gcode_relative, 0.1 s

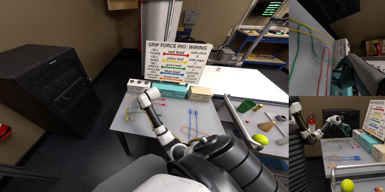R 514 -345 90, 16 -51 -85, 96 29 1, 12, tips 15 28 124, 15 66 125, 6 44 74, -10 40 66, -21 39 60. Base. Camera 68 -44 650, 61 -35 -71, -50 -87 0

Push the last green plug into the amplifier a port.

G91 G1 X-10.2 Y1.3 Z0.4 A0.7 B0.0 C-5.9 S12.4
